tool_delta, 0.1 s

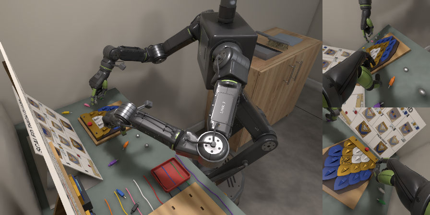R -304 670 922, 0 100 0, -70 0 -71, 0, tips 33 78 94, 28 110 121, 5 40 64, -10 37 59, -22 38 55. L -187 665 689, -8 99 11, 59 13 -79, 16, tips 17 -25 107, 17 -69 108, 6 -44 74, -10 -40 65, -22 -39 59. Base. Camera 753, -1 63 78, 100 2 0

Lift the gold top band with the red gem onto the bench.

R483520501499499505500t500500500i500500500m500500500r500500500l500500500 L467460500507499500499t500500500i501500500m500500500r500500501l500500500 B500500500
